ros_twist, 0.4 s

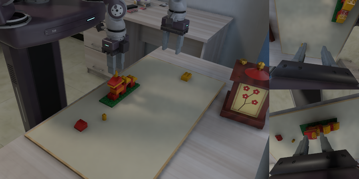R 295 45 135, 0 1 -100, -1 100 1, 38. L 406 260 174, 0 0 -100, -100 -1 0, 49. Base. Camera 791 -567 583, -46 69 -57, 81 58 5

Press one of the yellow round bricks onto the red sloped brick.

right_twist: {linear: {x: 0.002, y: 0.002, z: 0.025}, angular: {x: 0.00, y: 0.00, z: 0.00}}
right_gripper: {position: 0.038}
left_twist: {linear: {x: 0.000, y: 0.000, z: 0.000}, angular: {x: 0.00, y: 0.00, z: 0.00}}
left_gripper: {position: 0.049}
cmd_vel: {linear: {x: 0.000, y: 0.000}, angular: {z: 0.000}}
